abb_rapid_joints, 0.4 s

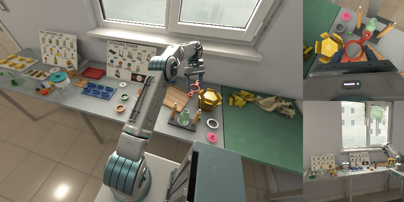R joints 91 60 -23 48 -5 98 -47, -117 -573 191, -29 48 -83, 86 51 0, 67. Torso joints 500. Base. Head -72 49. Camera -52 75 733, 21 -63 -75, -95 -32 0
MoveAbsJ [90.6,60.0,-22.5,48.4,-5.2,98.0,-46.7], vmax, fine, tool0;
g_MoveTo 66.8;
Set_torso [499.6];
Set_base [0.0,0.0,0.0];
Set_head [-71.5,48.7];

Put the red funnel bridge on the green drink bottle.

MoveAbsJ [93.8,49.5,-26.6,68.0,11.5,100.4,-16.9], vmax, fine, tool0;
g_MoveTo 57.0;
Set_base [0.1,0.0,0.0];
